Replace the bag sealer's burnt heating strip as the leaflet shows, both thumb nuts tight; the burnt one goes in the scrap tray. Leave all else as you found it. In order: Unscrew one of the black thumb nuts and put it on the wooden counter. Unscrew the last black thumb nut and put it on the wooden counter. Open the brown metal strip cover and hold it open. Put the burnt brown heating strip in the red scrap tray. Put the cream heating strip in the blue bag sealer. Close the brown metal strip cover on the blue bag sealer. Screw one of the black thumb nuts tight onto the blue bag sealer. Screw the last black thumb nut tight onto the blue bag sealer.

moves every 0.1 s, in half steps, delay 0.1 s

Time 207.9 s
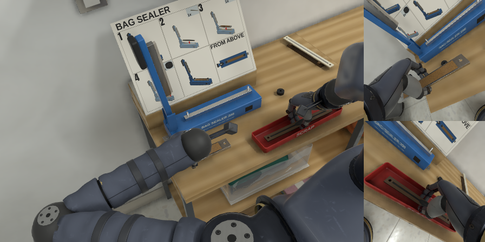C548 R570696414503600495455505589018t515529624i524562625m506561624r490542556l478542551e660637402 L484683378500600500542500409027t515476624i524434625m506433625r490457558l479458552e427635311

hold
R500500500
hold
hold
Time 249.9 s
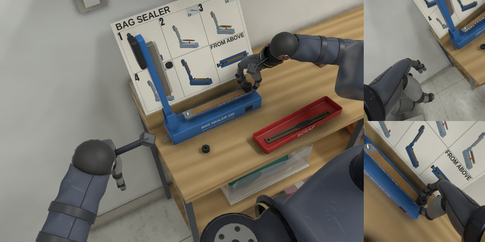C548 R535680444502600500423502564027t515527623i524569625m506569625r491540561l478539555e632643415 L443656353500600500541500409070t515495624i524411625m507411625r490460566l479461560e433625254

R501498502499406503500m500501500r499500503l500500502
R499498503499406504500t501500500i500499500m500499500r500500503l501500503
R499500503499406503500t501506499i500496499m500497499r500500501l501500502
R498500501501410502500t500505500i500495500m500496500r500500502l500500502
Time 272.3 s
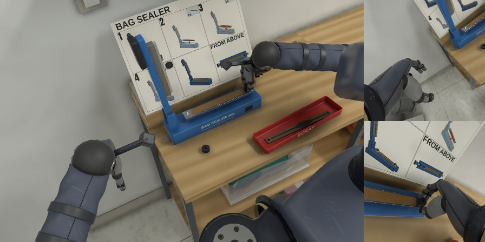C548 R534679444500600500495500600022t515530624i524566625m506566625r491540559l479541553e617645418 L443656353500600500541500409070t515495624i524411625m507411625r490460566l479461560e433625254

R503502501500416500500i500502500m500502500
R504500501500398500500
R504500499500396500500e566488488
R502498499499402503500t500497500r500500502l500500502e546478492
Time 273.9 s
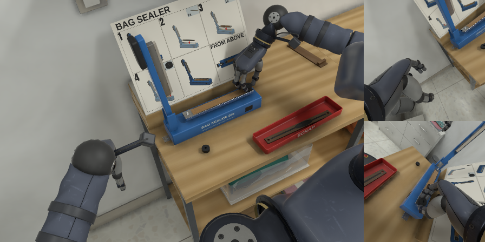C548 R535679445500600500415500448020t516531624i523565625m506566624r490540564l479539558e618643418 L443656353500600500541500409070t515495624i524411625m507411625r490460566l479461560e433625254

Rt500509498i500495499m500495499r500500497
R500500500500506500500l500500498
R500500500500530500500t501510497r500500497l500500498e527494499
R502500499500556500500l500500498
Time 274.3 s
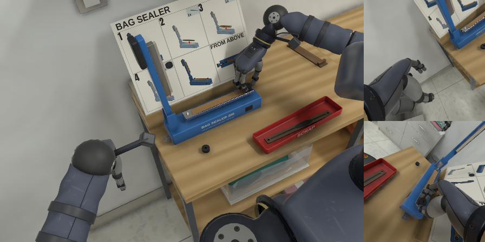C548 R534679445500600500413500452019t515530624i524564625m506565625r490540561l479539555e621643418 L443656353500600500541500409070t515495624i524411625m507411625r490460566l479461560e433625254

R502500499500576500500
R502500499500590500500r500501498l500501498
R500500500500592500500
R500500500500590500500e521504493
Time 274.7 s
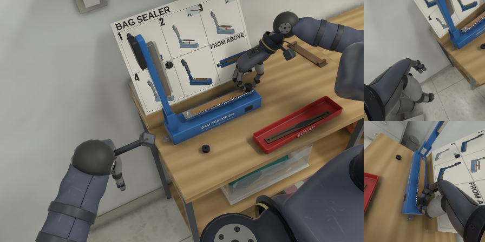C548 R535679444500600500400500509019t516531624i524565625m506565625r490540558l479540553e633642416 L443656353500600500541500409070t515495624i524411625m507411625r490460566l479461560e433625254

R500500500500590500500r499501499l500501499e502522495
R500502500500592500500
R500500500500596500500
R500500500500602500500m499494498r500501499l500501499
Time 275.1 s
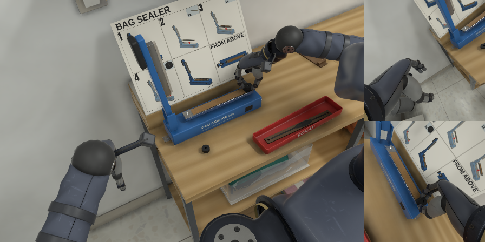C548 R535679444500600500428500570019t516531624i524565625m506565625r490541557l478541552e630645416 L443656353500600500541500409070t515495624i524411625m507411625r490460566l479461560e433625254

R501500502500606500500t501507498i499496499m500496498
R501500502500592500500t500502500i500499500m500499500
R501500502500566500500t500499500i500501500m500501500r500499501l500499501
R501500502499512498500t499498500i500502500m500503500
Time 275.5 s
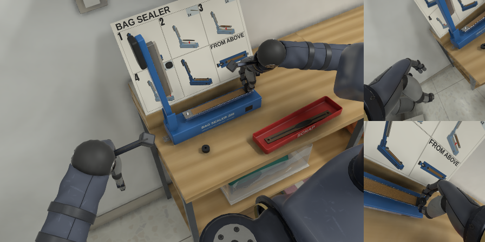C548 R534679444499600500491500600020t516530624i524565625m506565625r490542556l478542551e616647418 L443656353500600500541500409070t515495624i524411625m507411625r490460566l479461560e433625254

R503500501499458498500t500498500i500504500m500504500
R503500501500420500500t500498500i500504500e568488493
R502500499500400500500i500502500
R502498499500396500500
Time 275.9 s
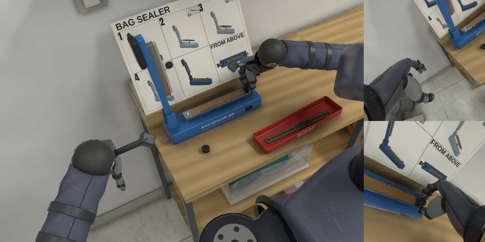C548 R535679445501600500457501590027t516527624i524569625m506569625r490541557l478541552e627646416 L443656353500600500541500409070t515495624i524411625m507411625r490460566l479461560e433625254

R499500498501400502500t500498500r500500502l501500502e550486491
R500498500499404503500r500500504l500500503
R501498502499406503500t499497500i500501500l500499503
R499496503499406504500t499501500i499500500r500500507l501498506
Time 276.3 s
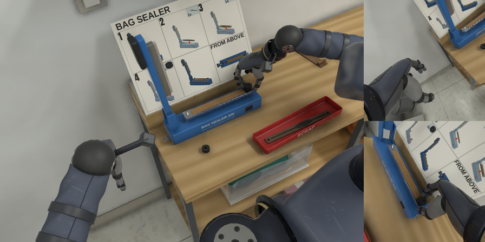C548 R535679444502600500407502538029t516526624i524569625m506569625r490541560l478541554e633644415 L443656353500600500541500409070t515495624i524411625m507411625r490460566l479461560e433625254

R498498501499406503500t500506499i499498500m500498500r500500504l501499504
R498498501499406503500t500504500i500496500m500495500r500500504l501499504
R498500501501416502500t500504500
R498500501501438502500i500496500m500499500
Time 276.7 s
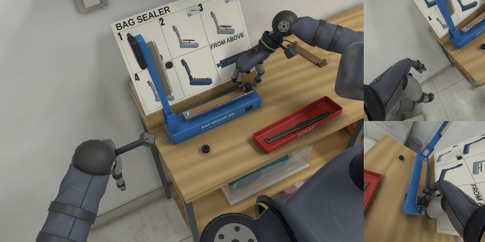C548 R535679445500600500405500469023t516529624i523567625m506567625r490541565l479539559e622645417 L443656353500600500541500409070t515495624i524411625m507411625r490460566l479461560e433625254

R500500500500490500500t500501500i499500500e491494503
R500498500500540500500t500506498i500499499m500498499r500500498l500501498e535494496
R502500499502572499500t500509497i500498499m500496498r500500497l501500497
R501500497500588500500t500503499i500499500m500498499
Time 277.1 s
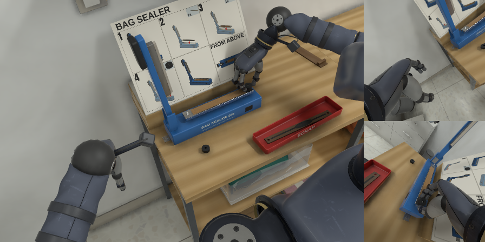C548 R534679445500600500404500473021t515530624i523566625m506566625r490541565l479539559e627644417 L443656353500600500541500409070t515495624i524411625m507411625r490460566l479461560e433625254

R501500496500594500500t501503500i500498500m500497500r500500497l501500497
R499500498500594500500t502504500i499497500m500497500r500500497
R500500500500592500500t502506499i499496499m500496499l500500498e509502497
R499500498500594500500t502508498m500495498r500500497l500500498
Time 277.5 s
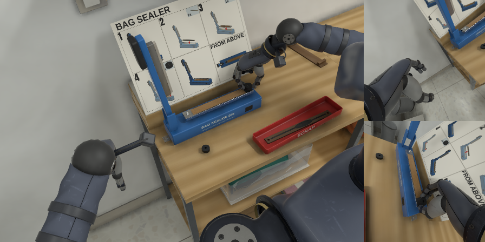C548 R535679444501600500409501541020t515530624i524565625m506565625r490541561l479539555e633643415 L443656353500600500541500409070t515495624i524411625m507411625r490460566l479461560e433625254

R499500498500598500500t502509498i500496499l500500498
R500500500500602500500r500501497l500501498
R498500501500604500500t501506498m500496499
R498500501502592499500t500502500i499499500m500499500r500500501l500500501
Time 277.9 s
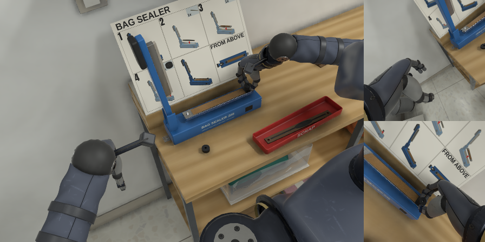C548 R535679444500600499451500587019t515531624i524565625m507565625r490541559l479540553e627644417 L443656353500600500541500409070t515495624i524411625m507411625r490460566l479461560e433625254

R498500501501566497500t500499500i499501500m500501500e437500507
R500500500499512498500t500498500i499503500m500503500
R502500499499460498500t501497500i500504500m500504500
R504500501499422498500
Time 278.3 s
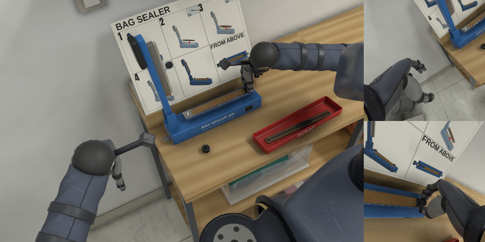C548 R534679444500600500488500599024t515529624i523567625m507567625r490540560l478540554e619645418 L443656353500600500541500409070t515495624i524411625m507411625r490460566l479461560e433625254

R503500501499400498500t500497500r500500501e574492489
R502500499498396501500t500497500r500500502l500500502
R502498499499400503500r500500504l500499504e552482490
R501500502499406503500
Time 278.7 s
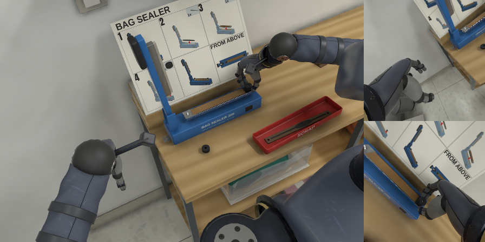C548 R535679444501600500426501567029t515525624i523569625m507569625r490540561l478539555e632643416 L443656353500600500541500409070t515495624i524411625m507411625r490460566l479461560e433625254

R501498504499410503500t500499500r500500503l501500503
R501498502499410503500t500501500m500499500r500500503l501500502
R499498503501408502500t501506499i500498500m499497499r500500501l500501501
R498500501501406502500t500505500i500496500m500495500r500500501l500500501
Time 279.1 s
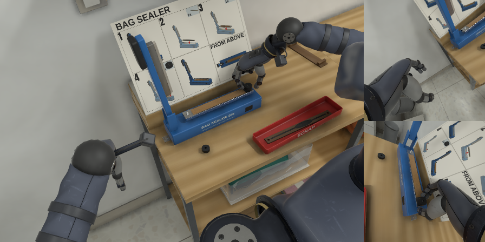C548 R535679444501600500400501505029t515525624i523569625m507569625r490540565l479539559e630643416 L443656353500600500541500409070t515495624i524411625m507411625r490460566l479461560e433625254

R498500501500416500500i500496500m500495500
R498500501500432500500t500499500i500498500m500501500
R500500500500458500500t500502499m500500499l500500499
Rt500506498i500498499m500499499r500500497l500500497
